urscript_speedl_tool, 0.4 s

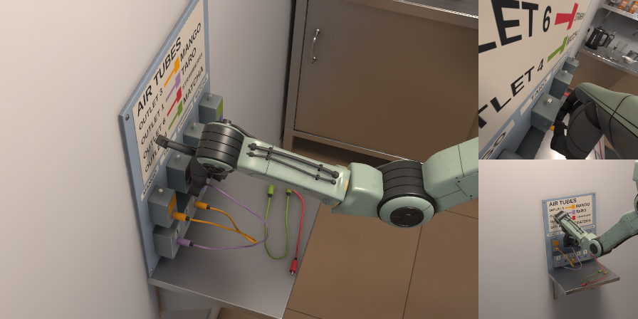R -72 1119 872, -30 95 -8, 30 18 94, 0, tips 20 42 128, 24 67 131, 8 54 75, -14 52 68. Camera 1291, 1 77 64, 100 -1 0

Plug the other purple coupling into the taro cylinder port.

speedl(in_tool([-0.008, 0.002, -0.005, 0.00, 0.00, 0.00]), a=5)
rq_move(249)
set_thumb([-0.003, -0.021, 0.006])
set_index([-0.003, 0.020, 0.008])
set_middle([0.000, 0.000, 0.000])
set_ring([0.000, 0.000, 0.000])
